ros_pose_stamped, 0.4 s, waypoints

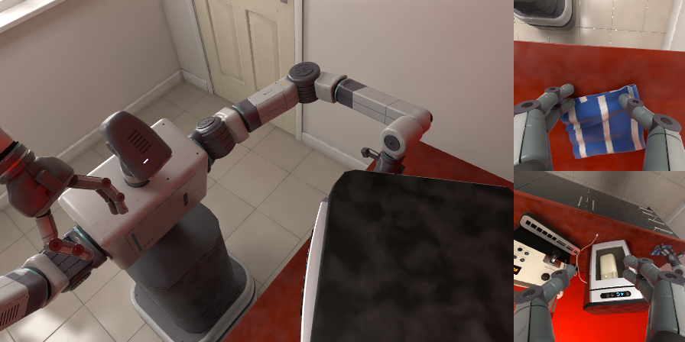R 339 -160 1362, 47 17 -87, -34 94 0, 69, tips 0 -44 146, 12 43 146, -12 43 147. L 550 490 929, -7 0 -100, -1 100 0, 64, tips 0 37 145, 12 -44 147, -12 -44 146. Camera 763 -191 1868, -46 42 -78, 75 65 -9
right_pose: {position: {x: 0.3392, y: -0.1604, z: 1.3619}, orientation: {x: -0.165, y: 0.952, z: 0.046, w: 0.255}}
right_gripper: {position: 0.0692}
right_thumb: {thumb_x: 0.0000, thumb_y: -0.0437, thumb_z: 0.1456}
right_index: {index_x: 0.0115, index_y: 0.0427, index_z: 0.1463}
right_middle: {middle_x: -0.0115, middle_y: 0.0426, middle_z: 0.1466}
left_pose: {position: {x: 0.5503, y: 0.4902, z: 0.9288}, orientation: {x: 0.004, y: -0.999, z: 0.000, w: 0.035}}
left_gripper: {position: 0.0637}
left_thumb: {thumb_x: 0.0000, thumb_y: 0.0367, thumb_z: 0.1451}
left_index: {index_x: 0.0115, index_y: -0.0442, index_z: 0.1465}
left_middle: {middle_x: -0.0115, middle_y: -0.0440, middle_z: 0.1463}

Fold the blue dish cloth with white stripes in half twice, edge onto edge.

right_pose: {position: {x: 0.3392, y: -0.1604, z: 1.3620}, orientation: {x: -0.166, y: 0.951, z: 0.046, w: 0.255}}
right_gripper: {position: 0.0695}
right_thumb: {thumb_x: 0.0000, thumb_y: -0.0439, thumb_z: 0.1456}
right_index: {index_x: 0.0115, index_y: 0.0426, index_z: 0.1463}
right_middle: {middle_x: -0.0115, middle_y: 0.0429, middle_z: 0.1466}
left_pose: {position: {x: 0.5499, y: 0.4905, z: 0.9274}, orientation: {x: 0.004, y: -0.999, z: 0.000, w: 0.036}}
left_gripper: {position: 0.0707}
left_thumb: {thumb_x: 0.0000, thumb_y: 0.0457, thumb_z: 0.1451}
left_index: {index_x: 0.0115, index_y: -0.0443, index_z: 0.1465}
left_middle: {middle_x: -0.0115, middle_y: -0.0441, middle_z: 0.1464}
